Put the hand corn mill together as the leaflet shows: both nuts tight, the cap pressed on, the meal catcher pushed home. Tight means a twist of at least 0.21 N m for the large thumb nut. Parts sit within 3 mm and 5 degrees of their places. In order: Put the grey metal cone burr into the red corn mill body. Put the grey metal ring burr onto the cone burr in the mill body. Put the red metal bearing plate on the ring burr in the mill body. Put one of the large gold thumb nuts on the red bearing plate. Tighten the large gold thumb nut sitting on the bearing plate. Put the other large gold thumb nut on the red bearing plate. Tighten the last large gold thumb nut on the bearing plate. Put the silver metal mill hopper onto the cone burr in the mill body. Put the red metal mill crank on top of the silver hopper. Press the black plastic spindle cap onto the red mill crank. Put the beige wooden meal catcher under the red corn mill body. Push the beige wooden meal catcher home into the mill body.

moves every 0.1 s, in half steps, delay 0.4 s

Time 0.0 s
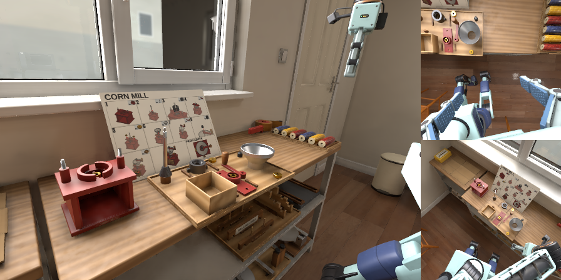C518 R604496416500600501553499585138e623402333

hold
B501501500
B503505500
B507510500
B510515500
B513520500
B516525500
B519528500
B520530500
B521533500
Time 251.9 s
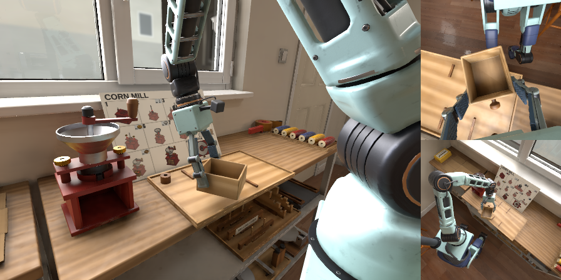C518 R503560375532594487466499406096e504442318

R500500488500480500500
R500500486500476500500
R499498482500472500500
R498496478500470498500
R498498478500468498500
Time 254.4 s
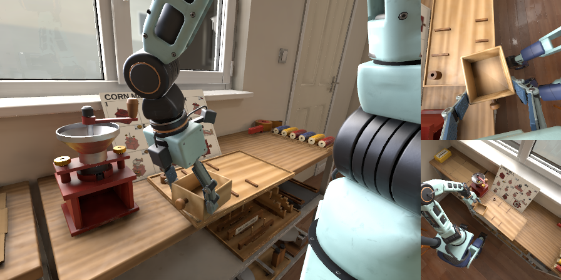C518 R492562351520594529583499445096e527429301

R479504481500468500500
R478504479500468500500
R476502480500468500500
R477502481500468500500
R477504481500468500500
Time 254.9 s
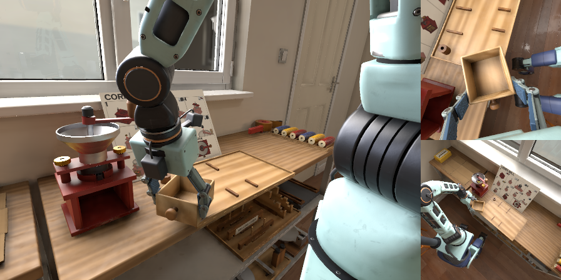C518 R486564345510594533596499473096e529429300

R477504481500468500500
R475506482500468500500
R473508482500468500500
R471510484500468500500
R469510485500468502500
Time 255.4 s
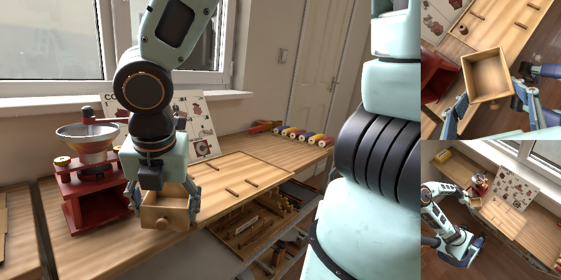C518 R480565341501594535600499501096e529428300

R469510485500468502500
R469510485500468500500
R469508485498468500500
R471508486498468500500
R474508490500470500500
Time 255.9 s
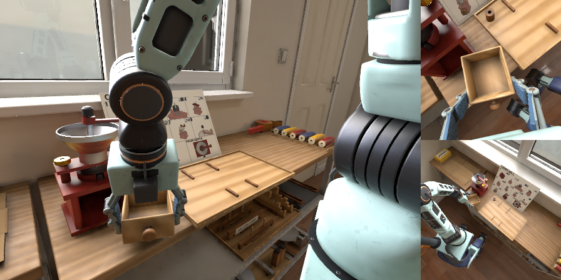C518 R471568336489594533594499535096e527429298

R475508498500474500500
R481506505500480502500
R485506507500486502500
R489504506500490500500
hold
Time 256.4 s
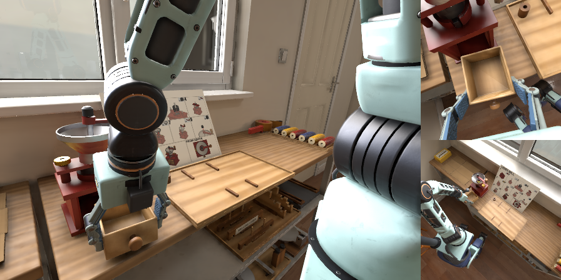C518 R464570333481594529581498558096e524430299

R498500502
hold
hold
R496502503
R493504507500498500500
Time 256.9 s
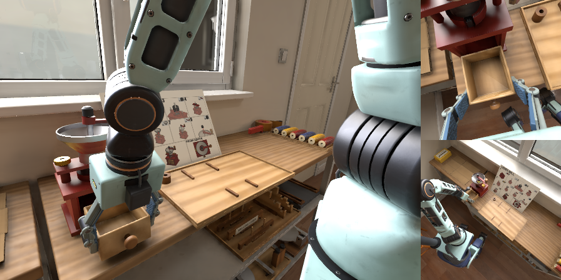C518 R460571335478594527575499566096e521431301

R488504514
R485502519
R483502519
R481502519
R479500522
R480500524
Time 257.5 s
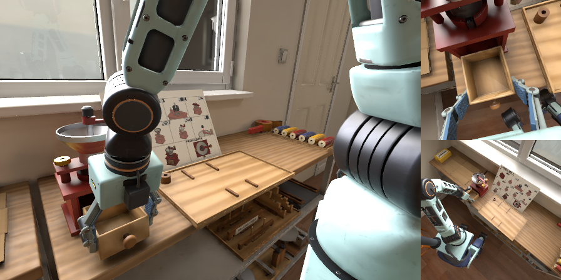C518 R458572337478594526574499567096e519432303

R480502524
R480502524500500502500
R479502522
R481504521
R485504519
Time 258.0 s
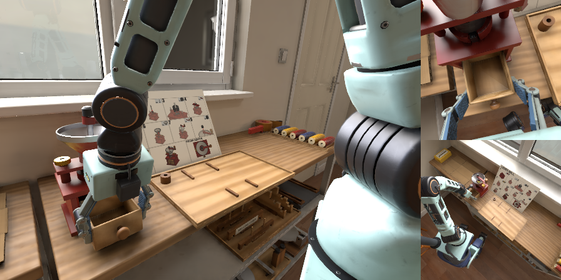C518 R453573343478594526574499567096e515434307

R488506516
R490506512
R493506509
R497506505
hold
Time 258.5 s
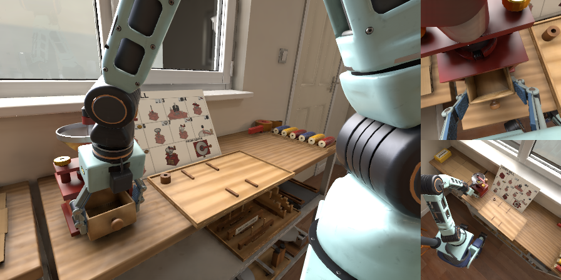C518 R448573348477594527574499567096e512435310

hold
R498510500
R500512500500500500514
hold
hold
hold
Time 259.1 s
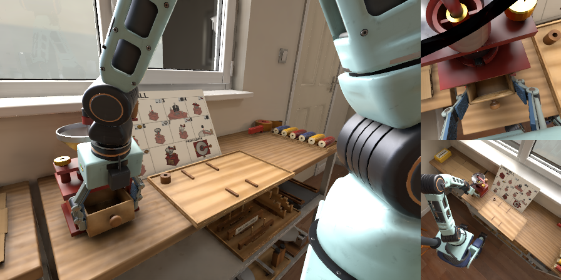C518 R447573350477594527574499567096e511436311

hold
hold
R505498495
R512496488
R517496481
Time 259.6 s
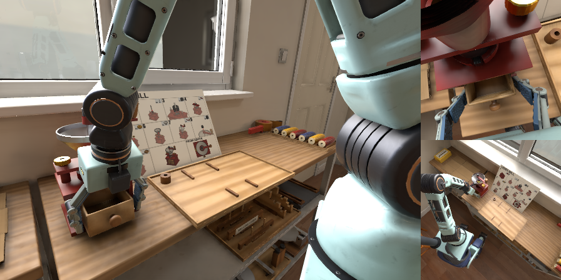C518 R447574350477594527574499567110e510437311

R520496476500500498503
R522496472
R522496474500500500475
R517498481
R510498488
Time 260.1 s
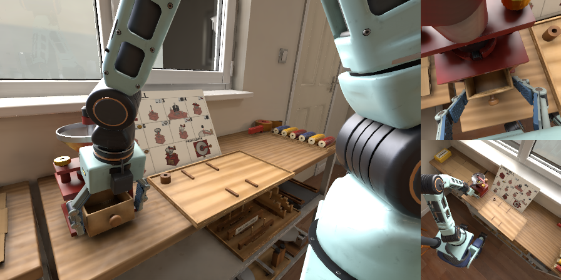C518 R450573347477594527574499567110e513435308

R505500495
hold
hold
R500500500500500500460
R500500500500500500460
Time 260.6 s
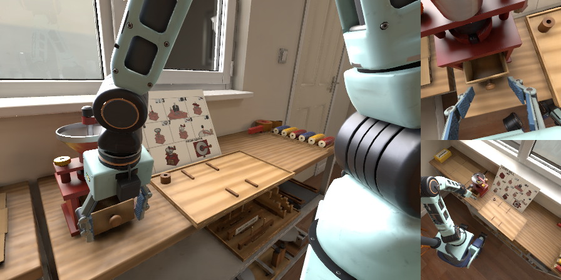C518 R454573342477594527574499567086e516434305

R500500500500500500460
R500500500500500500469
hold
hold
hold
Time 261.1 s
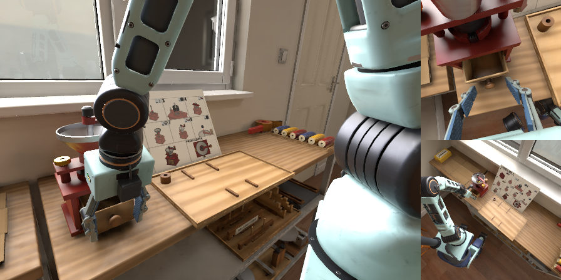C518 R454573342477594527574499567064e516434305

hold
R500500500500500500474
hold
hold
hold
